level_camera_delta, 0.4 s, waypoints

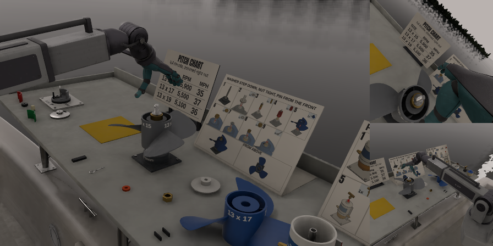R -82 398 1178, 0 100 1, 64 -1 77, 93, tips 14 -37 106, 21 130 99, 4 130 104, -13 130 101, -33 119 83. Base. Camera 1470, 1 39 92, 100 -4 0

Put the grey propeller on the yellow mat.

R503544501t500509506i500489510m500490510r500490509l504497504 B500500500
